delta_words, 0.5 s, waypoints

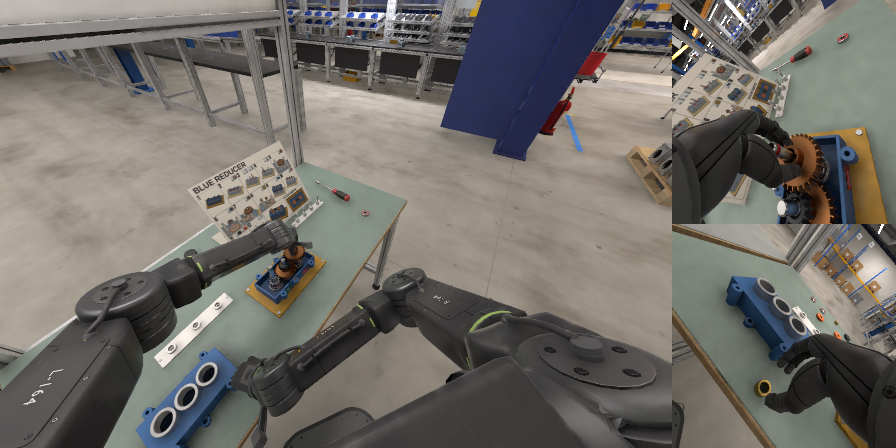R -193 649 93, 0 100 0, -95 0 32, 36, tips 13 15 105, 20 64 105, 5 63 105, -8 34 56, -18 33 50. L -144 598 468, -2 100 1, 5 1 -100, 21, tips 13 -21 104, 20 -55 105, 7 -55 105, -8 -36 47, -18 -35 43. Base. Head -20 45. Camera 1563, 0 71 70, 100 0 0

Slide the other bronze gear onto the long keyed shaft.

R left 1 tipaway 0t499499500m500500500r500500499l500500500 L up 1 cw 10 close 16t503468487i498517493m497516493r500501501l501501501 B500500500
